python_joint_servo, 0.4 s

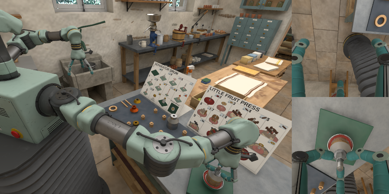R joints 101 108 -96 59 -131 112 -63, 120 -804 975, 0 0 -100, -92 38 0, 30, tips 0 -24 133, 20 12 132, -19 12 132. L joints 107 25 -90 93 -114 118 -60, 496 90 1125, 0 0 -100, 0 -100 0, 142, tips 0 82 147, 71 -41 147, -71 -41 147. Torso joints 401. Base. Camera -293 -593 1550, 81 22 -55, 28 -96 4
right.servo_j([1.755, 1.892, -1.672, 1.037, -2.290, 1.952, -1.100])
right.gripper.move(0.030)
right.move_thumb(0.000, -0.024, 0.133)
right.move_index(0.020, 0.012, 0.132)
right.move_middle(-0.019, 0.012, 0.132)
left.servo_j([1.866, 0.429, -1.573, 1.631, -1.990, 2.060, -1.049])
left.gripper.move(0.142)
left.move_thumb(0.000, 0.082, 0.147)
left.move_index(0.071, -0.041, 0.147)
left.move_middle(-0.071, -0.041, 0.147)
torso.move(0.401)
base.move(0.000, 0.000, 0.000)

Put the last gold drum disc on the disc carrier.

right.servo_j([1.657, 1.898, -1.479, 1.279, -2.383, 2.137, -0.975])
right.gripper.move(0.034)
right.move_index(0.022, 0.013, 0.132)
right.move_middle(-0.021, 0.013, 0.132)
left.servo_j([1.866, 0.429, -1.573, 1.629, -1.990, 2.060, -1.050])
